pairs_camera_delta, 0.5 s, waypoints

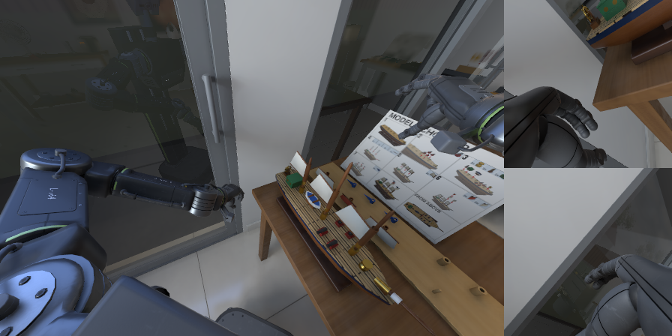R 302 -109 332, 1 5 100, 6 -100 5, 76, tips 13 -5 104, 20 82 106, 5 83 105, -8 33 56, -18 33 50. L -58 130 635, 9 61 79, -50 71 -49, 21, tips 13 -23 105, 19 -57 105, 5 -56 105, -8 -34 55, -18 -32 50. Base. Camera 1316, 0 -72 -69

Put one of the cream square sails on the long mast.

R: position x=+22 y=+37 z=+115 rotation rx=-10.7 ry=+3.0 rz=+17.3 grip=-30 thumb thumb_x=+0 thumb_y=+16 thumb_z=+0 index index_x=+0 index_y=-12 index_z=+0 middle middle_x=+0 middle_y=-14 middle_z=+1 ring ring_x=+0 ring_y=+1 ring_z=-1 little little_x=+0 little_y=+0 little_z=+0 | L: position x=+0 y=+0 z=+1 grip=+1 thumb thumb_x=-1 thumb_y=+0 thumb_z=+0 middle middle_x=+0 middle_y=+0 middle_z=+0 ring ring_x=+0 ring_y=+0 ring_z=+0 little little_x=+0 little_y=+0 little_z=+0 | base forward=+0 left=+0 turn_left=+0.0
